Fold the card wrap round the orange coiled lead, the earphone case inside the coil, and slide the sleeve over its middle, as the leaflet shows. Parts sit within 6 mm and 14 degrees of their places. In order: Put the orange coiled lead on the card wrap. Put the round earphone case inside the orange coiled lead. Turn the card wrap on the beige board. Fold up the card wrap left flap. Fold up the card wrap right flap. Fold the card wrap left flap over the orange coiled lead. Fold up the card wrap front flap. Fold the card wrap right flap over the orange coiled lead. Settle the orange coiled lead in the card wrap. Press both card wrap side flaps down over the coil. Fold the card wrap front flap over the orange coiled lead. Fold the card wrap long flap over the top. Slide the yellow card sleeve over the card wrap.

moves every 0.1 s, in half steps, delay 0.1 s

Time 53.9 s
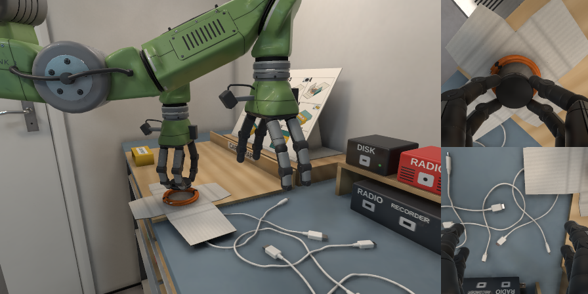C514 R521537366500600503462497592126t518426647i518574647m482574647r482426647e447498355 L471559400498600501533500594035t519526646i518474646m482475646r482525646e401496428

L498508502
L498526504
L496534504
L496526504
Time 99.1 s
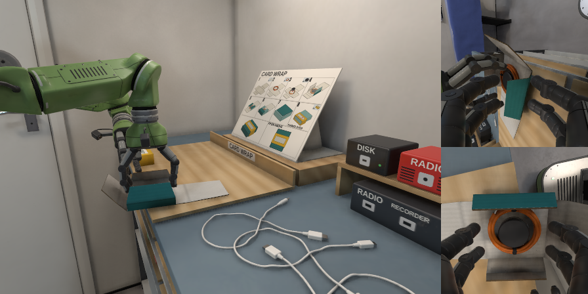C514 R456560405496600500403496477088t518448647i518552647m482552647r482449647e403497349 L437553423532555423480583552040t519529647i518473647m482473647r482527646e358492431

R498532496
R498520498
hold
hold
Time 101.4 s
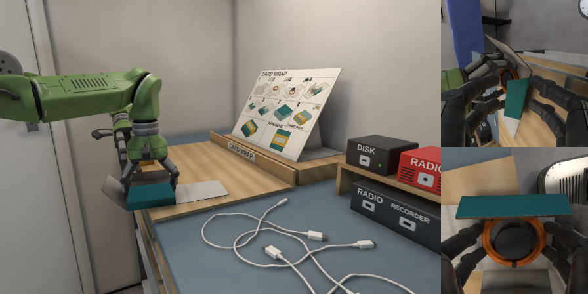C514 R455566405497600500403497477076t519453646i518545647m482546647r482453646e402499349 L437553423532555423480583552039t519528647i518472647m482472647r482528646e358492431

R494500506
R496502502
hold
L498500498
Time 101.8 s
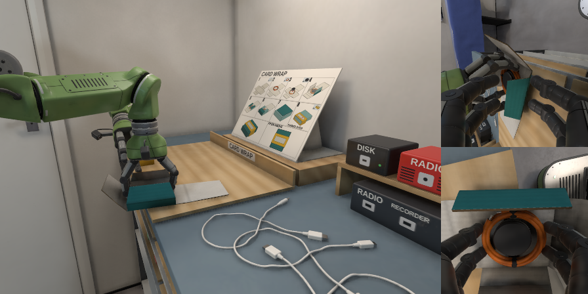C514 R455566406497600500403497477076t519453646i518545647m482546647r482453646e402499350 L437553423532555423480583552039t519528647i518472647m482472647r482528646e358492431

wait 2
Rt500507500i500488499m500488499r500513500
Rt500502500i500496500m500496500r500504500
Rt500499500i500501500m500501500r500499500
Rt500499500i500501500m500501500r500499500
Rt500498500i500502500m500502500r500498500
Rt500498500i500502500m500502500r500498500
Rt500495500i500506500m500506500r500494500
R498500498t500496500i500505500m500505500r500494500
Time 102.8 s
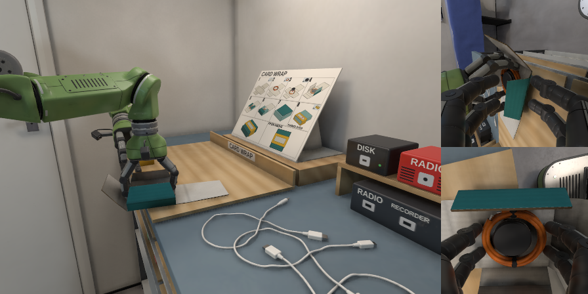C514 R455566406497600500403497477082t519450647i518548647m482548647r482450646e402499350 L436553423532555423480583552039t519528647i518472647m482472647r482528646e358492431

Rt500498500r500494500
hold
Rr500499500
Rm500502500
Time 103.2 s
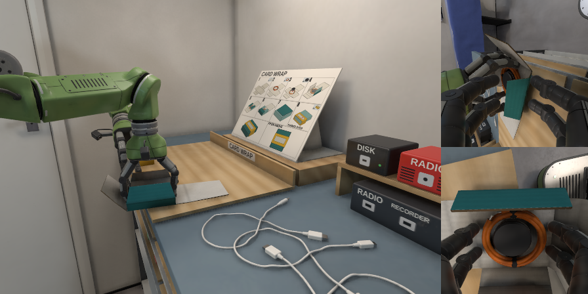C514 R455566406497600500403497477089t519447647i518552647m482552647r482445646e402499350 L436553423532555423480583552039t519528647i518472647m482472647r482528646e358492431

Ri500502500
R500502498498502506500r500500501
R500502498498500512500r500501500
R500502498498498510500i500501500
R502504500498496506500
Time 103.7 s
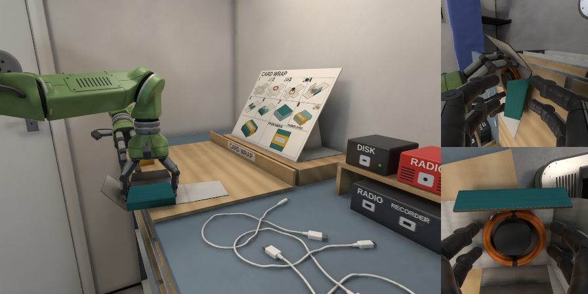C514 R455566406492600500403493478091t519447647i518553647m482553647r482445646e404498351 L436553423532555423480583552039t519528647i518472647m482472647r482528646e358492431

R504506502498492504500
R504506502498488502500r500500501
R506506504498484502500
R506506506500484502500
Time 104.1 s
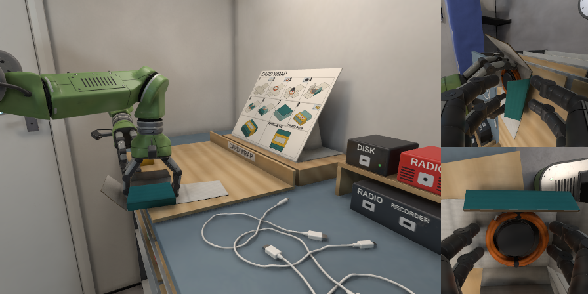C514 R456566406492600499404492472090t519447647i518553647m482553647r482448646e406498352 L436553423532555423480583552039t519528647i518472647m482472647r482528646e358492431

R506506504500486502500m500499500r500497501
R504506502498490504500r500496501
R502506500498494504500r500495501
R498506500
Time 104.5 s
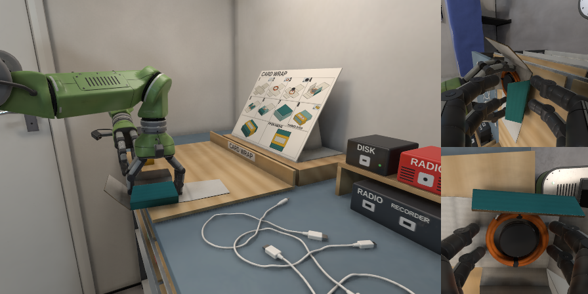C514 R458566407492600498407492464091t519447647i518553647m482553647r482450647e407497353 L436553423532555423480583552039t519528647i518472647m482472647r482528646e358492431

Rr500493500
Rr500492500
hold
R498502500r500491500
R498496500498500502500
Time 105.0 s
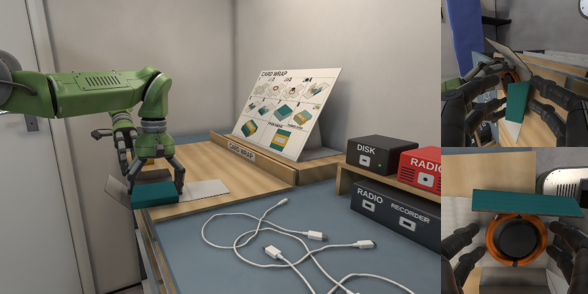C514 R458566407492600498407492464091t519447647i518553647m482553647r482449647e407497354 L436553423532555423480583552039t519528647i518472647m482472647r482528646e358492431

R496498498500510496500r500492499
R494502498504520490500
R492504498504518492500r500504500
R494502498r500506500
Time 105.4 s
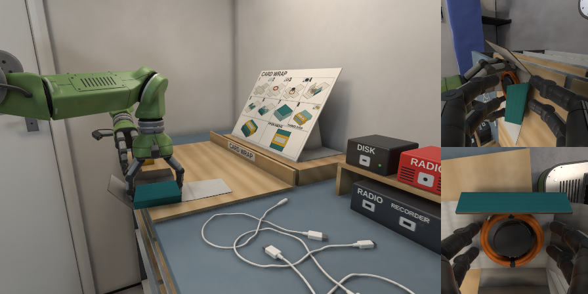C514 R457566407496600500404496472091t519447647i518553647m482553647r482441646e405498352 L437554423532555423480583552039t519528647i518472647m482472647r482528646e358492431

Ri500499500
hold
hold
hold
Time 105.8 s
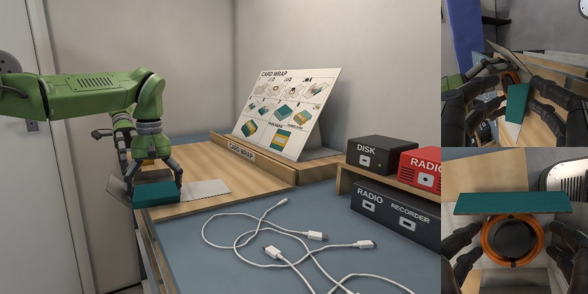C514 R457566407496600500404496473090t519447647i518553647m482553647r482446646e404498351 L436553423532555423480583552039t519528647i518472647m482472647r482528646e358492431

Rt500502500i500498500m500498500r500503500
Rt500504500i500495500m500496500r500505500
Rm500496500r500505500
Rt500503500i500495500m500496500r500506500
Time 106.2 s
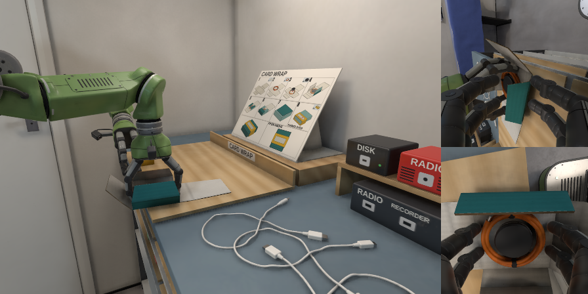C514 R457566407496600500404497473084t519450647i518550647m482550647r482449646e404498351 L436553423532555423480583552039t519528647i518472647m482472647r482528646e358492431

Rt500502500i500495500m500496500r500505500
Rt500502500i500495500m500495500r500505500
Rt500503500i500501500m500501500r500501500
Rt500501500i500498500m500498500r500503500
Rt500504500i500491500m500491500r500510500
Rt500508500i500483499m500484499r500516500
Rt500510500i500482499m500483499r500518499
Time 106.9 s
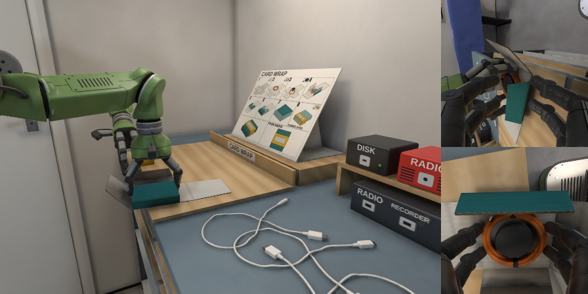C514 R457566407496600500404497473078t519452647i518546647m482547647r482453646e404498351 L436553423532555423480583552039t519528647i518472647m482472647r482528646e358492431

Ri500484499
R498498500
R498496500
R496496502
hold
R496500500
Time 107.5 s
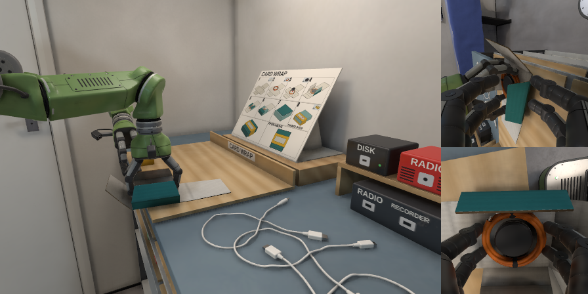C514 R457566408496600500404497473076t519453647i518545647m482546647r482453646e404498351 L437554423532555423480583552039t519528647i518472647m482472647r482528646e358492431

R498502498
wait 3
Rt500505500i500492500m500492500r500509500
Rt500499500i500500501m500500501r500500501
Ri500501500m500501500r500499500
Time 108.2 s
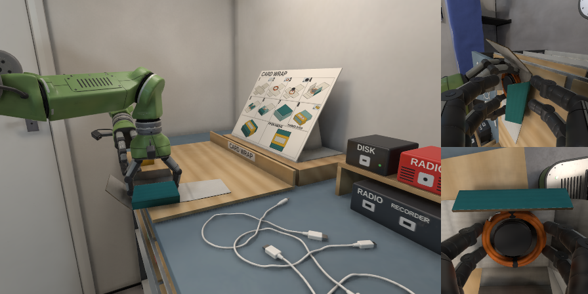C514 R456566408496600500404497473077t519453647i518545647m482546647r482452646e404498351 L436553423532555423480583552039t519528647i518472647m482472647r482528646e358492431

Rt500498500i500501500m500501500r500498500
Rt500498500i500502500m500502500r500498500
Rt500497500i500502500m500502500r500497500
Rt500496500i500506500m500505500r500495500
Rr500495500
Rt500499500r500495500
hold
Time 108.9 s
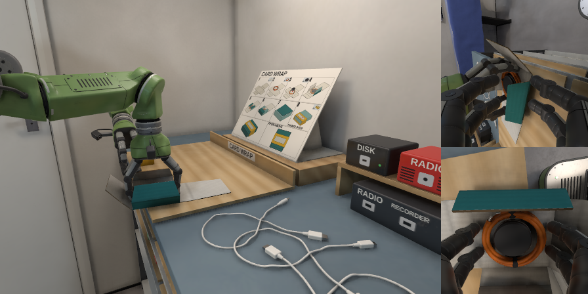C514 R456566408496600500404497473089t519447647i518552647m482552647r482447647e404498351 L436553423532555423480583552039t519528647i518472647m482472647r482528646e358492431

Rr500499500
hold
Rr500501500
hold
Rr500502500
R498492500
R498478500
R500462500
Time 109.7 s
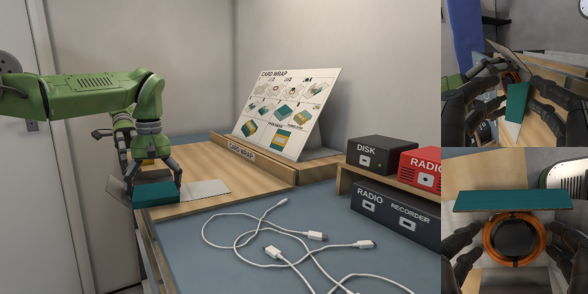C514 R456566408496600500404496473090t519447647i518553647m482553647r482446647e404498351 L437554423532555423480583552039t519528647i518472647m482472647r482528646e358492431

R500448500
R500442498
R498442498
R498456498
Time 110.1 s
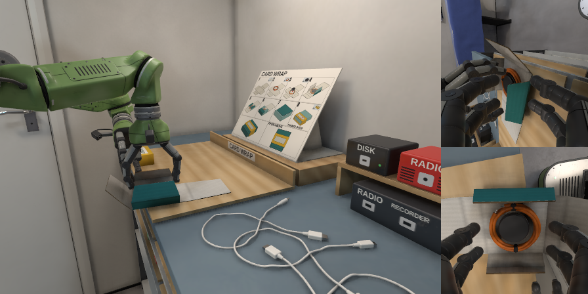C514 R456556408497600501404497473090t519447647i518553647m482553647r482447647e404496351 L436553423532555423480583552039t519528647i518472647m482472647r482528646e358492431

hold
hold
R500498498
hold
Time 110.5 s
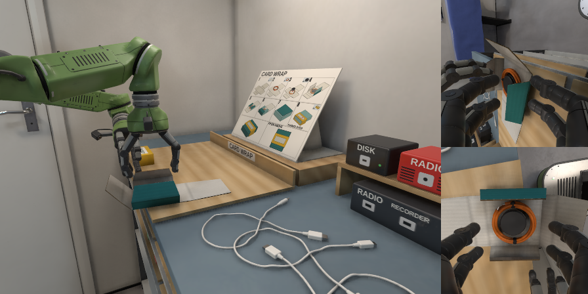C514 R456551408496600501404497473090t519447647i518553647m482553647r482447647e404494351 L436553423532555423480583552039t519528647i518472647m482472647r482528646e358492431

hold
R498494500500530498500t500505500i500496500m500496500r500505500 L506502508500514500500
R498486500500558498500t500511500i500490500m500490500r500511500 L510502516500526500500
R502484498500572500500t500511500i500489500m500489500r500512500 L510500514500522500500
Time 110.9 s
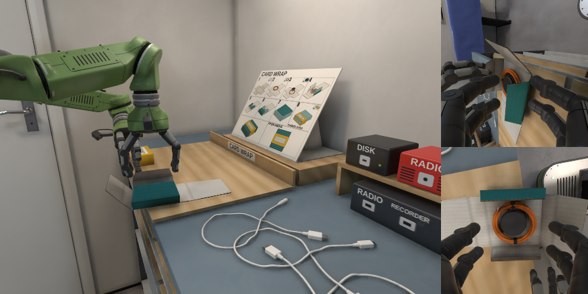C514 R456550408497600501402497481088t519448647i518552647m482552647r482448647e404494351 L437554424530555422482583552039t519528647i518472647m482472647r482528646e360492433

R506488496502574504500i500489500m500489500r500512500
R512492488508574506500t500504500i500496500m500496500r500505500
R518494480512572506500t500503500i500495500m500495500r500505500
R524496474514570508500t500504500i500496500m500496500
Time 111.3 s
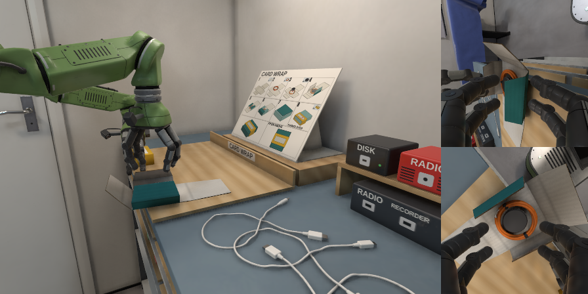C514 R458548407496600505406495533065t519459647i518540647m482540647r482461647e404492351 L438554426522555419487583553039t519528647i518472647m482472647r482528646e366491437

R528498474514570510500t500504499i500494499m500494499r500507499
R530500476514570514500t500514497i500479495m500479495r500521495
R530504474514570516500t500504499i500495499m500495499r500505499
R532504468516568520500t500497501i500505501m500505501r500494501
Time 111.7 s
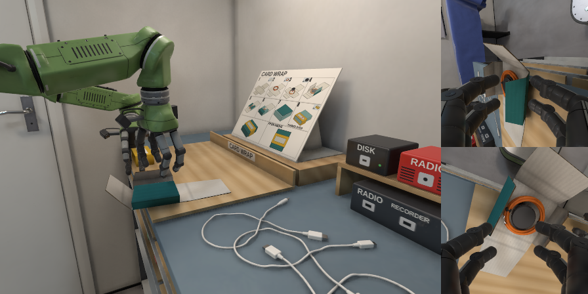C514 R464548402494598517435483574048t519467646i518531646m482531646r482470645e405491347 L438554425522555420487583554039t519528647i518472647m482472647r482528646e366491437

R530508462522560522500
R526516452532540520500
R518526450538518518500
R508534466530506512500
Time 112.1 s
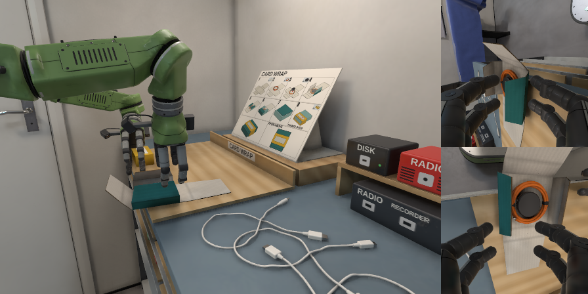C514 R471550395490593536473463589055t519464647i518535647m482535647r482465646e407491342 L438554426522555420487583554039t519528647i518472647m482472647r482528646e366491437

R504536488518500504500
R500526500508500500500
hold
hold
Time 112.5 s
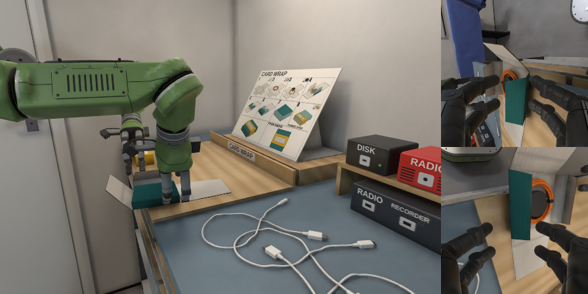C514 R473556391486585550478448582056t519464647i518536647m482536647r482465646e408494339 L438554425522555420487583554039t519528647i518472647m482472647r482528646e366491437

hold
hold
hold
R492494514498500500500 L506496484
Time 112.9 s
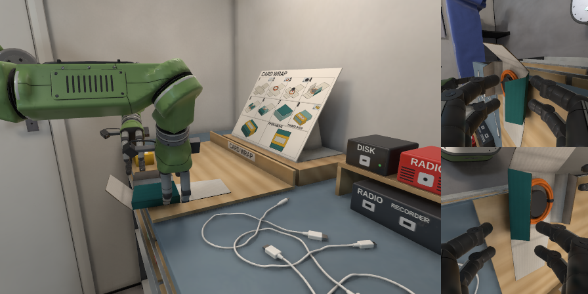C514 R472556391486585550478448582056t519464647i518536647m482536647r482465646e407494339 L438554425522555420487583554039t519528647i518472647m482472647r482528646e366491437

R488490528496500500500 L510494470
R486486534494500498500 L510488466502500500500
R488486534492500496500 L508484468504500500500
R488488534490500496500 L508486468504500500500
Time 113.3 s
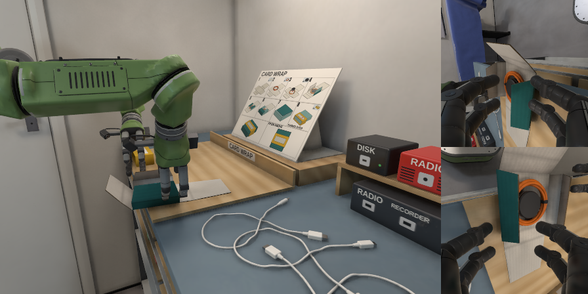C514 R471555396486587548478450584056t519464647i518536647m482536647r482465646e407493340 L440553421522556420486583554039t519528647i518472647m482472647r482528646e365491435

R488492532488500496500 L508490468504500502500
R488498530486500496500 L508494468504500502500
R490502528486498496500 L508498470504500500500
R490506526488498496500 L506502472504500500500
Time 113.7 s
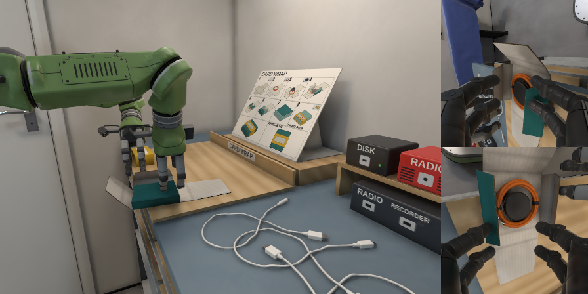C514 R469554402489591540476458588056t519464647i518536647m482536647r482465646e407492343 L442551414521559422486581557039t519528647i518472647m482472647r482528646e363491432

R492508522490500496500 L506504476504500500500
R492510520490500496500 L504508480504500502500
R492512518488500496500 L502510484504500502500
R494512514486500496500 L502508488
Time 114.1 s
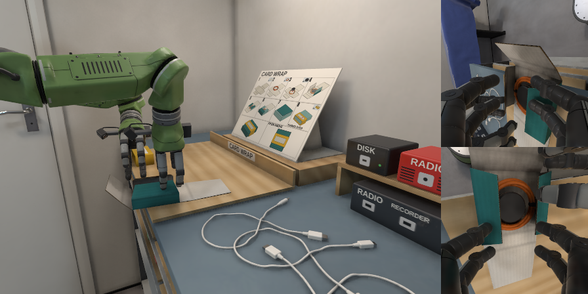C514 R467556407491594532475467591056t519464647i518536647m482536647r482465646e408492347 L443552409520561424485579560039t519528647i518472647m482472647r482528646e363491430

R494512512482500494500 L500506492
R496512510478500492500 L500504496
R494512508476500492500t499500500 L500502498
R496508506474500492500
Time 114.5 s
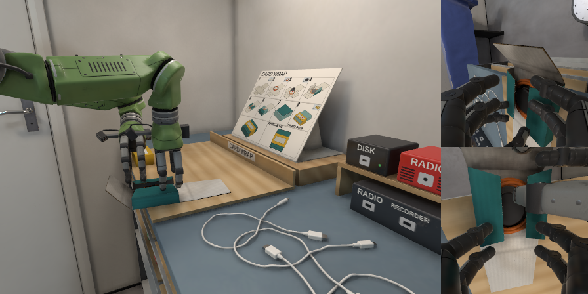C514 R466558410495598519474480594055t519465647i518536647m482536647r482465646e409491351 L444554407520562424485578560039t519528647i518472647m482472647r482528646e363492429

R496506504474500492500
R498504502484500494500t500499500
hold
Lr500501501
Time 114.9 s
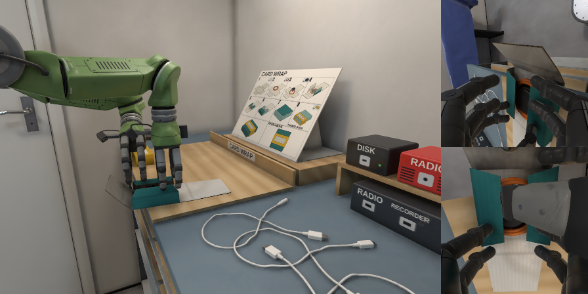C514 R466560411500600503473497596055t518465646i518536647m482536647r482465646e411489357 L444554408520562424485578560039t519528647i518472647m482472647r482527646e363492430

hold
hold
Rt501499500 Lr500501500
hold
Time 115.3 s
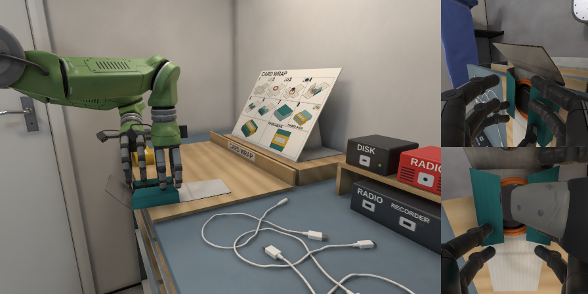C514 R466560411500600503473497596056t518464646i518536647m482536647r482465646e411489357 L444554407520562424485578560039t519528647i518472647m482472647r482528647e363492430

Rt501494500i500505500m500505500r500495500 L494496504
R498498498t500493500i500506500 L490490514502500500500
Rt500493500i500507500 L482486522504502500500
L470486526502508500500r500499500
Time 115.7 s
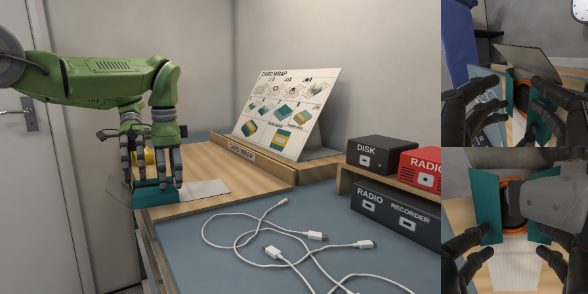C514 R466560411500600503473497596063t519460646i518539647m482539647r482461646e411489357 L443553409520563425485578561039t519528647i518472647m482472647r482529647e362491430

R500502500498500506500 L456492528502514500500
R502504500494500516500t500499501 L440500528502520502500
R504506500492500524500t500503501i500495500m500495500r500505500 L428504514502524502500
R504506500492500528500t500509500i500487499m500488499r500512499e554478536 L422508491504526502500
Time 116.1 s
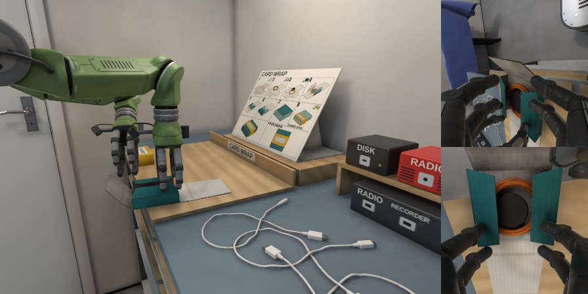C514 R466560411495600501473498596070t519457646i518543647m482540647r482460646e414488359 L434552415514564424490577563039t519528647i518472647m482472647r482528647e360490430

R504506500492500528500t500515498i500479497m500480497r500519497 L432508466504522500500
R504504500492500526500i500484498m500486498r500513498 L458504444500514500500
R504502500494500524500t500504500i500496500m500498500r500502500 L486500430
R502502498494500522500t500497500i500506501m500507501r500493501 L506500426496500500500
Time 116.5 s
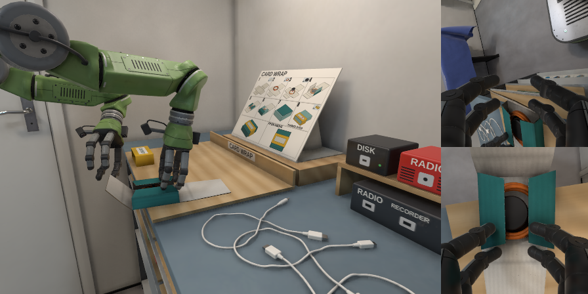C514 R467562411475597495474499596039t519470645i518525644m482524645r482476644e426482367 L421553410503566425499575566039t519528647i518472647m482472647r482528647e353490426

R500502498496500516500t500494501i500509502m500510502r500491502 L522496444494492502500
R500500500t500494501i500509501m500508501r500492501 L534488470494486506500e514494502
Rt500495501i500507501m500506501r500494501e502506500 L542478494496480508500e522488506
Rt500496500i500505500m500505500r500495500 L546474504498478508500
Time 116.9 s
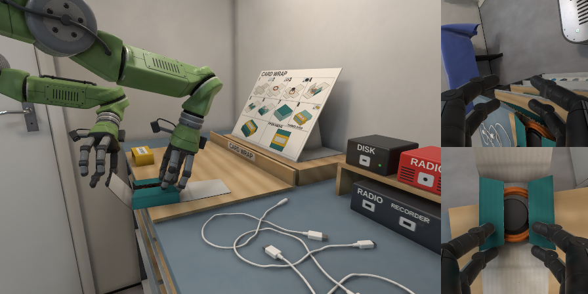C514 R467562411464593492474499597049t519466646i518531646m482532646r482468646e434477372 L425552399505564423494577563039t519528647i518472647m482472647r482528647e352490425

Rt500497500i500504500r500496500 L546476508498478510500
Rm500503500 L546482510498482510500r500500499
Rt500498500i500503500r500497500 L536492508498486506500
Rm500502500 L518496504500494502500
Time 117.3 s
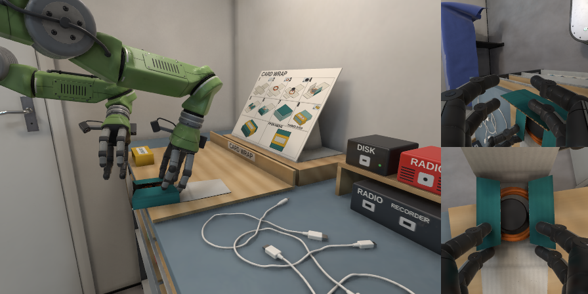C514 R468562411464593492474498596057t519463646i518536646m482537646r482464646e433478372 L435548400512563423480577560039t519528647i518472647m482472647r482528647e357488427

hold
Lr500501500
Ri500502501
hold
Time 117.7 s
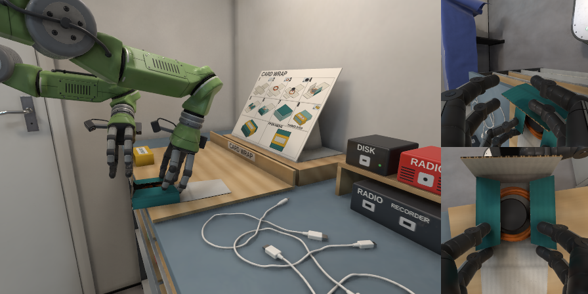C514 R468562411464593492474498597060t519462646i518538646m482538646r482462646e433478372 L438547401513563423477577559039t519528647i518472647m482472647r482528646e359488427

hold
Lr500500501
hold
hold
